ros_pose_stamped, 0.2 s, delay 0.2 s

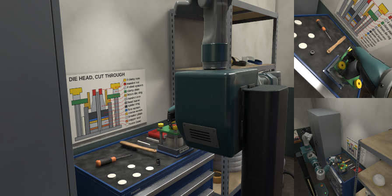R 413 -283 156, 0 1 -100, 97 26 0, 12, tips 14 28 124, 15 66 125, 7 45 63, -10 42 56, -22 42 51. Base. Camera -296 634 496, 69 -70 -16, -72 -70 -4
pose: {position: {x: 0.4127, y: -0.2827, z: 0.1563}, orientation: {x: -0.610, y: -0.793, z: -0.002, w: 0.005}}
gripper: {position: 0.0119}
thumb: {thumb_x: 0.0140, thumb_y: 0.0284, thumb_z: 0.1237}
index: {index_x: 0.0149, index_y: 0.0659, index_z: 0.1247}
middle: {middle_x: 0.0068, middle_y: 0.0447, middle_z: 0.0628}
ring: {ring_x: -0.0100, ring_y: 0.0423, ring_z: 0.0560}
little: {little_x: -0.0219, little_y: 0.0416, little_z: 0.0508}
base: {forward: 0.0000, left: 0.0000, turn_left: 0.000}

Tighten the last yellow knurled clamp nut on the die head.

pose: {position: {x: 0.4124, y: -0.2815, z: 0.1558}, orientation: {x: -0.857, y: -0.515, z: 0.001, w: 0.003}}
gripper: {position: 0.0000}
thumb: {thumb_x: 0.0177, thumb_y: 0.0482, thumb_z: 0.1175}
index: {index_x: 0.0180, index_y: 0.0459, index_z: 0.1179}
middle: {middle_x: 0.0068, middle_y: 0.0440, middle_z: 0.0634}
ring: {ring_x: -0.0106, ring_y: 0.0418, ring_z: 0.0567}
little: {little_x: -0.0214, little_y: 0.0414, little_z: 0.0510}
base: {forward: -0.0001, left: 0.0000, turn_left: 0.000}
